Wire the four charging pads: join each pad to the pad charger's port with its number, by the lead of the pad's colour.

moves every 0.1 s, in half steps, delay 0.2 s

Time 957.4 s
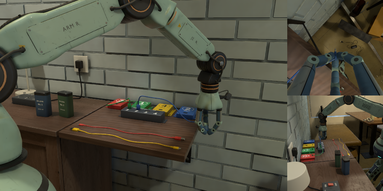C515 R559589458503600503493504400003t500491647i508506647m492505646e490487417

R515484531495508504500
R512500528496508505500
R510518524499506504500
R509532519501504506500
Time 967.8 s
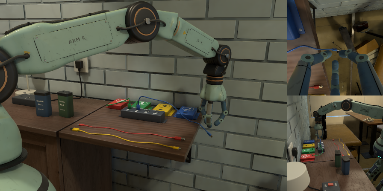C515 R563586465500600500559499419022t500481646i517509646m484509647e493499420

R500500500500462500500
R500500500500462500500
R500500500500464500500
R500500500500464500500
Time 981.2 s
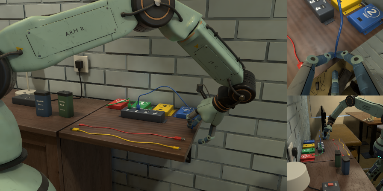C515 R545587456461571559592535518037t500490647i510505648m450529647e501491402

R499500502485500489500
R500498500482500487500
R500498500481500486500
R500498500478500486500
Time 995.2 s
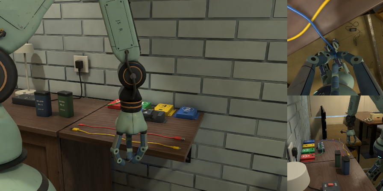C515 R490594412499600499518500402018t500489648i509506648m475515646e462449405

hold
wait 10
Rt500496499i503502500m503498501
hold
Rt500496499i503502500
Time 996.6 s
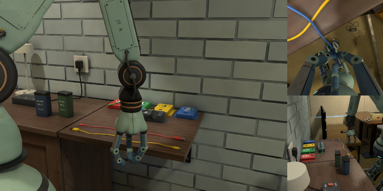C515 R490594412499600499518500402019t500489647i510506648m475514646e462449405

Rt500496499i503502500m504498500
Rt500496499i503502500m505497500
Rt500494500i503502499
Rt500495501i503501500
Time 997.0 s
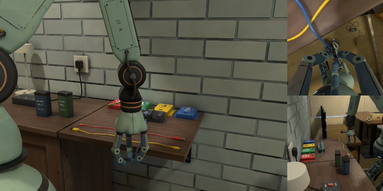C515 R490594412499600499518500402022t500483646i513508648m479512647e462449405

Rt500497501i503501500
Ri503501500
hold
hold
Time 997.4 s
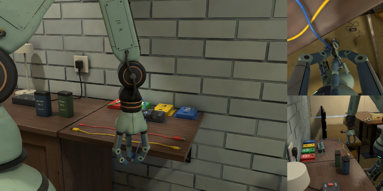C515 R490594412499600499518500402025t500479647i517510647m482510647e462449405

hold
hold
hold
hold
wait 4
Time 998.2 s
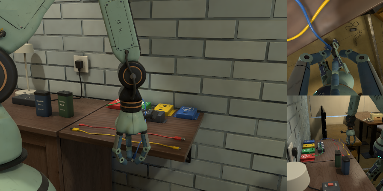C515 R490594412499600499518500402026t500479647i518510647m482510647e462449405

hold
hold
hold
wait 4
R493500493
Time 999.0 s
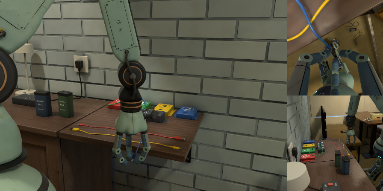C515 R490594412499600499518500402026t500479647i518510647m482510647e462449405

R486498485
R486494485500506500500
R491488491500514500500
R496480495500520500500
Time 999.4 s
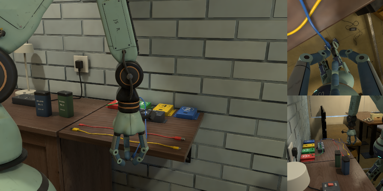C515 R488593410499600500516500401026t500479647i518510647m482510647e461448404

R497472498500522500500
R498472499498520499500
R500478500498514499500
R500488500
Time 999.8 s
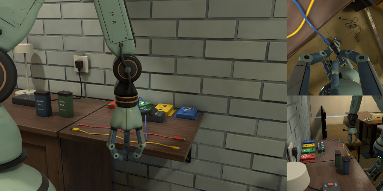C515 R487588409500600499500499400026t500478647i518510647m482510647e457444401

R500496500500502500500
hold
hold
hold
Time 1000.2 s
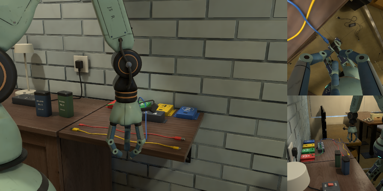C515 R487586409500600499497499400026t500478647i518510647m482510647e455443400

hold
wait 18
R503500507500494500500
R507502515500486500500
R510502520500478500500
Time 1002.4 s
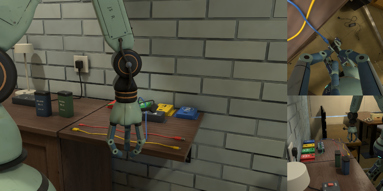C515 R487586409500600499498499400026t500478647i518510647m482510647e455444400

R511502523500472500500
R510502524501470498500
R508504523503470500500
R507506517502470501500
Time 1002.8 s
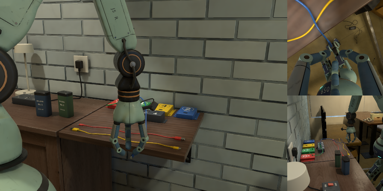C515 R490587414500600499516499401026t500478647i518510647m482510647e456445402

R508506513500470500500
R504508508500472500500
R502510504501476498500
R502516501501482498500
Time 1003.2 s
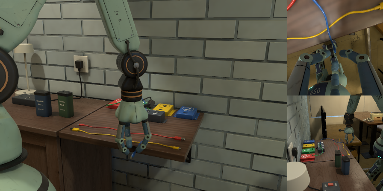C515 R491588417500600500538500408026t500478647i518510647m482510647e458447404

R501518498500488500500
R501516498500494500500
R500514500500496500500
hold
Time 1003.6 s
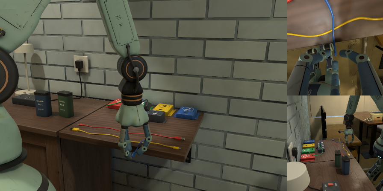C515 R491591418501600500549500413026t500478647i518510647m482510647e460449406

R500502500
hold
hold
Rt500502501i498499501
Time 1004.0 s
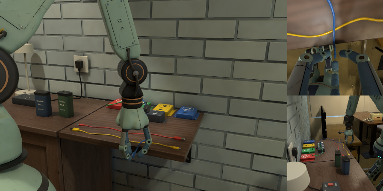C515 R491593417501600500550500414026t500479647i518510647m482510647e461449406

hold
Rt500503500
Rt500503500i498499500
Ri498499500
Rt500503500i498499500
Rt500503500i498499500
Ri498499500
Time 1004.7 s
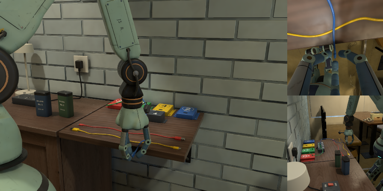C515 R491593418501600500550500414020t500484647i514508648m482510647e461449406

Rt500503500i498499500
Rt500503500i498499500
Rt500503500i498499500
Rt500503500i498499500
Rt500504499i497498499
R500500500500498500500t500504499i497498499
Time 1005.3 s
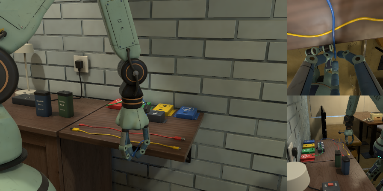C515 R491593418501600500550500414016t500488647i512507648m482510647e461449406

R499502502500496500500i497498499
R500502500502494501500t500505498
R500500497502490501500
R500498497500486500500i497497499
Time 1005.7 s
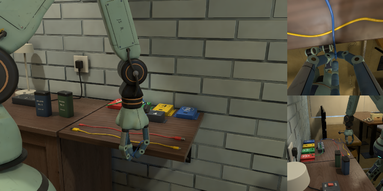C515 R491593418500600500552500415013t500491647i511507648m482510647e461450406

R498498496500486500500i497495498
R497500493500486500500t500503500i497494498
R500500490500486500500
R498498489500486500500
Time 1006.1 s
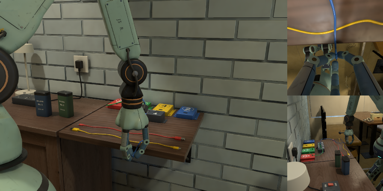C515 R491593417500600501560500420012t500492647i511507648m482510647e461449406

R498498486500486500500
R496496482498486499500
R495496479498486499500
R495494476500486500500
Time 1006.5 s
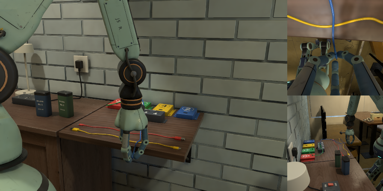C515 R491593414500600500569500427012t500492648i511506648m482510647e461448404

R495494476500488500500
R497494480500490500500
R498496486500494500500
R500498490
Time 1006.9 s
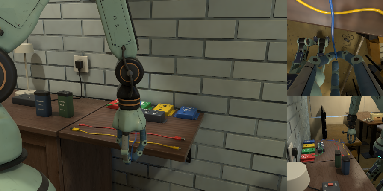C515 R490591409501600500575500434012t500492648i511506649m482510647e460447402

hold
hold
hold
hold
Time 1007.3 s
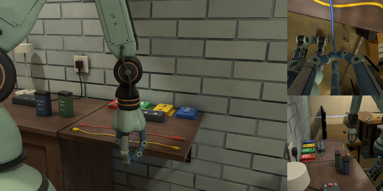C515 R490591408501600500577500436012t500492648i511506649m482510647e460446401

R497500498
R494498495499498502500
R490498493
R489500492
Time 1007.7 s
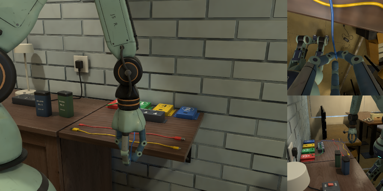C515 R489591407500600500577500436012t500492648i511506649m482510647e460446401

R489500495
R492500497
R497502500
hold
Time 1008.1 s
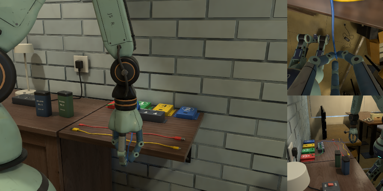C515 R487590406500600500577500437012t500492648i511506649m482510647e459446401

R502504504
R503506507
R503506510
R505508511
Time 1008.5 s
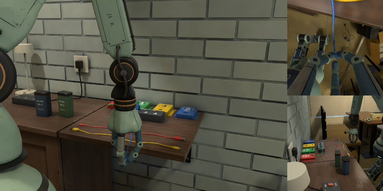C515 R487591407500600500577500437012t500492648i511506649m482510647e460446401

R505508514
R505508514
R505506511
R504504508
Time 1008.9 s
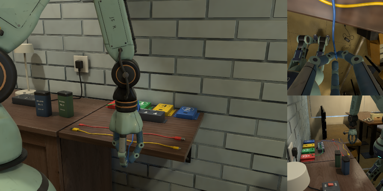C515 R488593409500600500577500437012t500492648i511506649m482510647e461448403

hold
R500500503
hold
R500500500
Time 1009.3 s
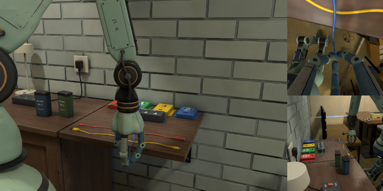C515 R488594411500600500577500436012t500492648i511506649m482510647e461449404

Rt500497500i502501500m498501500
hold
hold
Rt500497500i502501500
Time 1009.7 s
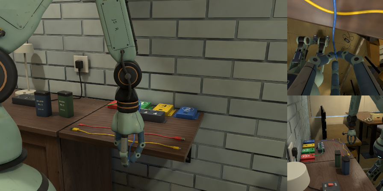C515 R488594411500600500577500436014t500490648i512507649m481511647e461449404

Ri502501500
Rt500497500i502501500
Ri502501500
Rt500498500i502501500
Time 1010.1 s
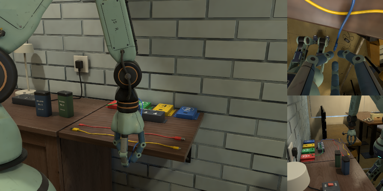C515 R488594411500600500577500436019t500487648i514508649m480511647e461449404

Rt500498500i502502500
Rt500498500
Rt500498500i502502500
Rt500498499
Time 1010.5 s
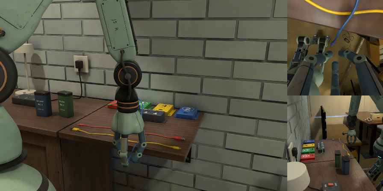C515 R488594411500600500577500436022t500484648i516509648m480511647e461449404

Rt500498499i502501499
Rt500498499
R501494496t500498499i502501499
R500488490500504500500t500498499
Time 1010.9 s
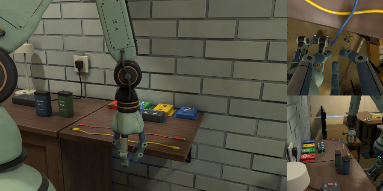C515 R488594411500600500577500436025t500482647i518511648m480511647e461449404

R499484487500506500500t500497500
R499480487500510500500t500497500i501500499
R500480493499520502500i500500499
R500482500499530502500
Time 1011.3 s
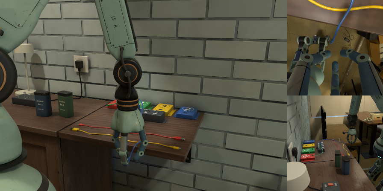C515 R488591409500600500575500434028t500479646i520511647m480511647e459446401

R499484504500534500500t500499500
R499484504500534500500
R498486506500532500500
R500490507500528500500
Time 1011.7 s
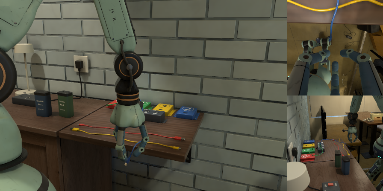C515 R488587409499600500558500419030t500477646i519511646m480511647e456444399

R500494507500520500500
R500494507500514500500
R499496504500508500500
hold
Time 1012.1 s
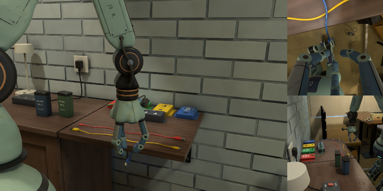C515 R488585410500600500542500409030t500477646i519511646m480511647e454443399

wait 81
Rt500503500i498499500m498501499
Rm496502501
Rt500503500m496503501
Ri498499500m495503501
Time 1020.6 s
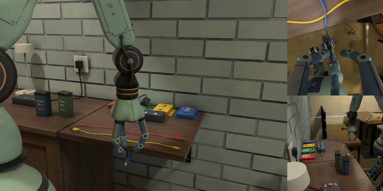C515 R488584411500600500540500408029t500478646i519511646m479512647e454443399

Rt500501500m496503501
Rm496502501
Rm496502500
Rm496502500
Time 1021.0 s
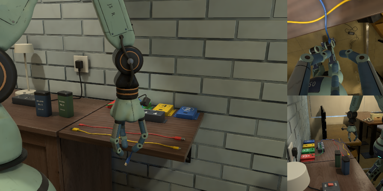C515 R488584411500600500540500408030t500481646i517510646m474515648e454443399

hold
Rm496502500
Rm496502500
Rm496502500
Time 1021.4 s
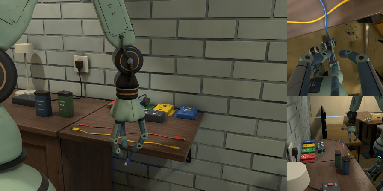C515 R488584411500600500540500408033t500481646i517510646m470517648e454443399

R500502500m496503500
R497506508m496503500
R495510516498498499500m496503500
R495516524498496499500m496502500
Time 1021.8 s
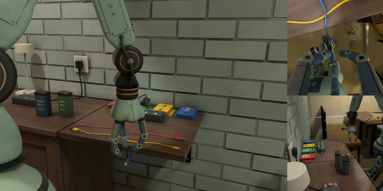C515 R488585411500600500540500408036t500481646i517510646m466520648e454443400

R494524525500496500500m496502500
R498528520m496502500
R502532514500498500500m496502500
R503532507m496502500
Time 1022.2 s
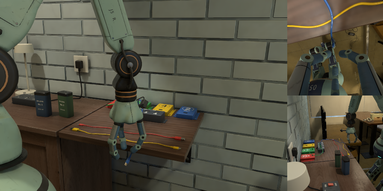C515 R487589416500600499542499409040t500481646i517510646m461522648e457446404

R502530504
R502524504m497502499
R502516501m497502499
R502508501m497502499
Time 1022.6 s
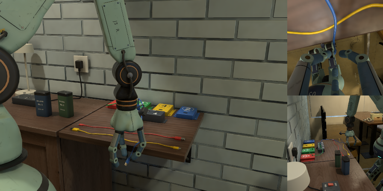C515 R487596417500600499543499410043t500481646i517510646m458524648e462451409

Rm496502499
Rm496502499
Rm496502499
Rt500503500i498499500
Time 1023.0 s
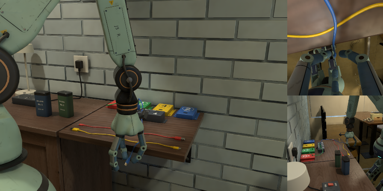C515 R488597417500600499543499410045t500481647i517510646m454527647e463452409

Rm498501500
hold
Rt500503500i498499500
Ri498499500
Rt500503500i498499500
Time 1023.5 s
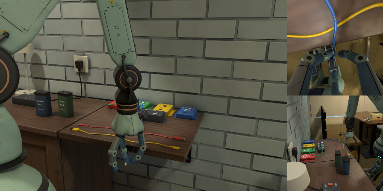C515 R488597417500600499543499410045t500484647i515509646m450529647e463452409

Rt500503500i498499500
Ri498499500
Rt500503500i498499500
Rt500503500i498499500
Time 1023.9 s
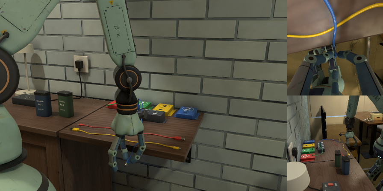C515 R488597417500600499543499410041t500487647i513507646m450529647e463452409

Rt500502500i498499500
hold
Rt500501500i498498500
Rt500502500
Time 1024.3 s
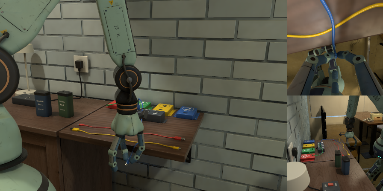C515 R488597417500600499543499410038t500490647i511507647m450529647e463452409

Rt500502499
Rt500502499i499498500
Ri498497500
Rt500501499
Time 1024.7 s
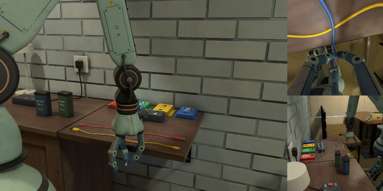C515 R488597417500600499543499410038t500490647i511507648m450529647e463452409

Rt500500499i497497498
hold
hold
R500484497501496498500
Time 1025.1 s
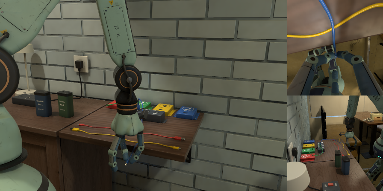C515 R488597417500600499543499410037t500489646i510506648m450529647e463452409

R501466496501492498500
R504452495503488500500
R512446497503482500500
R532448501504476501500
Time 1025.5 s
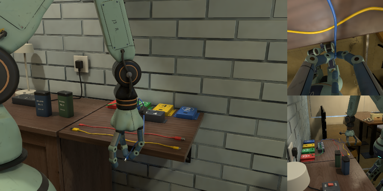C515 R488591417501600501548500412038t500489646i510505647m450529647e458447405

R550456506506472499500
R562462510507468497500
R565468513507468500500
R564478517510470500500
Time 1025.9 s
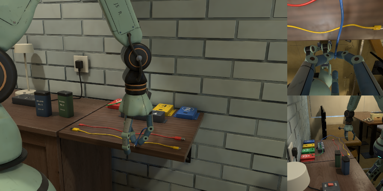C515 R497581418501600505565503424038t500489646i510505647m450529647e455443399

R560488519513472499500
R558490522516472502500
R558490525516472502500
R559492528516474502500
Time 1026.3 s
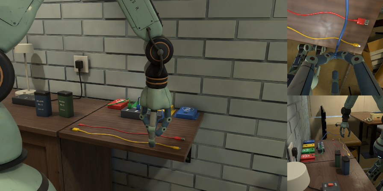C515 R511577422498599514580510442038t500489646i510506647m450529647e462446398

R558494529518472503500
R552498530518472503500
R551500532518474503500
R544500532519476501500
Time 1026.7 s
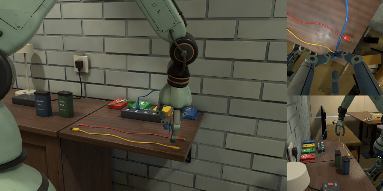C515 R523575429491596525591518462038t500489646i510506647m450529647e471452398

R539500531522476504500
R538502533525480506500
R535504533526484509500
R533508533526482509500
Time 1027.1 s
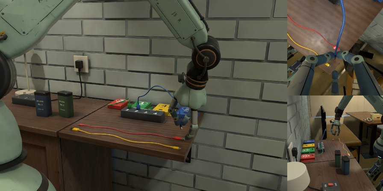C515 R532575436483591538595526482038t500489646i510506647m450529647e481460398

R533510533526482509500
R530514534527484510500
R527516534527484510500
R524520535529484508500
